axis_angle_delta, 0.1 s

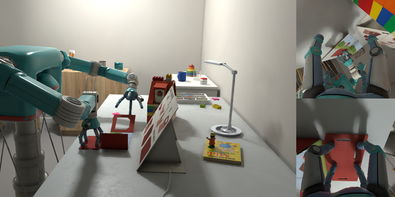R 333 -48 15, 0 0 -100, -72 69 0, 72, tips 0 -43 123, 44 0 123, 0 42 123, -43 0 123. L 481 257 112, -2 -82 -57, 100 -2 0, 126, tips 0 72 124, 72 0 123, 0 -73 123, -72 0 123. Base. Camera 645 -1297 538, -4 97 -23, 100 4 2

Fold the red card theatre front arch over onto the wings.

right position: -0.1 -0.3 -0.8; rotation: -0.13 -0.44 -0.89 0.2; gripper: 7.2; thumb: 0.0 0.0 0.0; index: -0.2 0.0 0.2; middle: 0.0 0.1 0.1; ring: 0.5 0.0 0.0
left position: 0.3 -0.6 0.1; rotation: -1.00 0.06 0.01 0.8; thumb: 0.0 0.0 0.0; index: 0.0 0.0 0.0; middle: 0.0 0.0 0.0
base: 0.0 0.0 0.0
